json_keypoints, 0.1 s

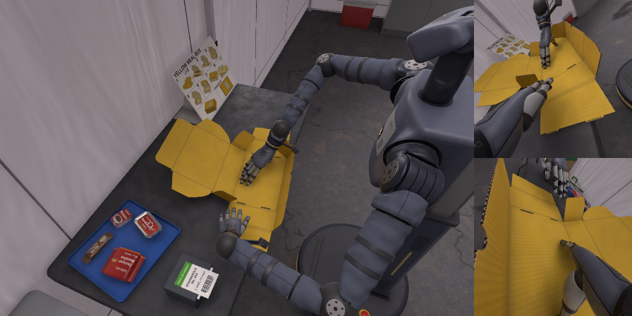R 497 -30 753, 0 -3 -100, 51 86 -2, 96, tips -21 -27 105, 26 141 101, 3 153 102, -12 144 99, -33 115 94. L 482 307 787, 3 -7 -100, -35 93 -8, 29, tips 55 -104 74, 27 -143 97, 4 -153 102, -18 -145 98, -40 -122 86. Base. Camera 260 770 1759, 28 -62 -73, -92 -38 -3
{"right": {"points": [497.3, -26.6, 872.7, 467.8, -79.6, 754.0, 526.5, 20.3, 751.4], "thumb": [-20.7, -26.6, 105.3], "index": [26.5, 140.7, 100.6], "middle": [3.3, 153.4, 101.9], "ring": [-12.3, 144.4, 98.5], "little": [-33.1, 114.8, 94.2]}, "left": {"points": [478.0, 316.1, 906.5, 472.9, 330.3, 784.9, 490.2, 284.6, 788.7], "thumb": [55.3, -104.2, 74.0], "index": [27.0, -143.3, 97.0], "middle": [4.3, -153.1, 102.1], "ring": [-17.6, -144.7, 97.5], "little": [-40.1, -122.3, 85.6]}, "base": [0.0, 0.0, 0.000]}

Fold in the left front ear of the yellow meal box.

{"right": {"points": [496.1, -26.5, 859.4, 462.5, -81.5, 742.8, 521.5, 18.1, 736.4], "thumb": [-13.0, -25.1, 110.3], "index": [26.7, 140.2, 101.2], "middle": [4.0, 143.5, 111.9], "ring": [-12.0, 144.3, 99.2], "little": [-33.0, 114.8, 94.2]}, "left": {"points": [444.9, 326.8, 904.5, 437.8, 342.4, 783.3, 457.5, 297.7, 786.2], "thumb": [55.5, -104.7, 74.2], "index": [27.6, -143.0, 96.5], "middle": [4.4, -153.0, 102.2], "ring": [-17.6, -144.6, 97.6], "little": [-40.1, -122.5, 85.4]}}
